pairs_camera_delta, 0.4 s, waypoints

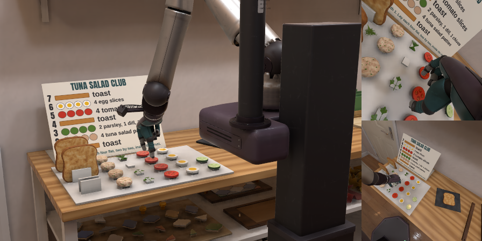R -105 96 1450, 11 95 29, -39 -22 89, 41, tips 15 9 124, 15 85 125, 6 44 74, -10 40 66, -22 39 60. Base. Camera 529, -1 -97 -24

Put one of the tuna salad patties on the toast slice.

position x=-69 y=+50 z=-109 rotation rx=-2.1 ry=+5.8 rz=+7.3 grip=-1 thumb thumb_x=+0 thumb_y=+0 thumb_z=+0 index index_x=+0 index_y=+0 index_z=+0 middle middle_x=+0 middle_y=+0 middle_z=+0 ring ring_x=+0 ring_y=+0 ring_z=+0 little little_x=+0 little_y=+1 little_z=+0 | base forward=+0 left=+0 turn_left=+0.0
